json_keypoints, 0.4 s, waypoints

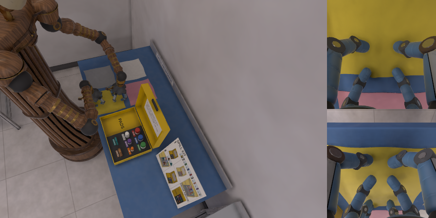R 323 60 841, 18 9 -98, 29 95 14, 45, tips 0 -35 174, 29 0 172, 0 29 172, -28 0 172. L 478 134 844, -18 -9 -98, -94 31 14, 68, tips 0 44 179, 44 0 179, 2 -43 179, -44 3 179. Base. Camera 793 -830 2392, 6 50 -86, 99 7 11
{"right": {"points": [301.5, 48.7, 958.6, 314.1, 28.9, 836.5, 332.7, 90.5, 845.7], "thumb": [0.0, -35.2, 174.0], "index": [29.2, 0.0, 171.8], "middle": [0.1, 29.5, 171.8], "ring": [-28.4, -0.3, 171.7]}, "left": {"points": [499.6, 145.1, 961.8, 436.8, 147.8, 850.6, 519.0, 120.5, 838.0], "thumb": [0.0, 43.8, 178.8], "index": [44.2, -0.2, 178.9], "middle": [2.3, -43.3, 178.7], "ring": [-43.7, 2.7, 178.9]}, "base": [0.0, 0.0, 0.000]}

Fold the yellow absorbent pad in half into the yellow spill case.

{"right": {"points": [295.9, 45.7, 956.8, 308.7, 26.9, 834.8, 327.0, 86.9, 844.0], "thumb": [0.0, -31.1, 179.4], "index": [28.9, 0.0, 178.9], "middle": [0.1, 29.7, 179.2], "ring": [-33.6, -0.3, 179.1]}, "left": {"points": [504.9, 148.2, 957.4, 452.2, 146.9, 844.9, 512.9, 126.7, 835.3], "thumb": [0.0, 31.3, 178.8], "index": [28.8, -0.2, 178.9], "middle": [-0.4, -30.8, 178.8], "ring": [-31.7, -0.2, 179.0]}, "base": [-0.1, 0.0, 0.000]}
